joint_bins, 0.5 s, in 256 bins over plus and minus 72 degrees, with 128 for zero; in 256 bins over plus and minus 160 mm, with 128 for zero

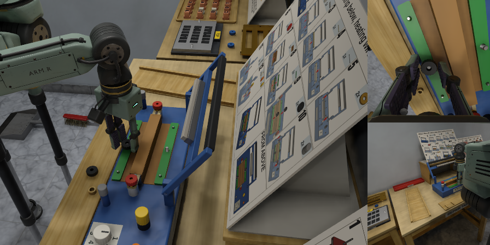R joints 97 100 -78 122 105 -95 -42, 552 -226 87, -1 0 -100, 93 -37 -1, 33. Torso joints 607. Base. Camera 793 -822 660, -13 76 -64, 99 14 -4

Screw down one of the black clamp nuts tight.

128 127 128 128 127 127 114 71 130 128 128 128
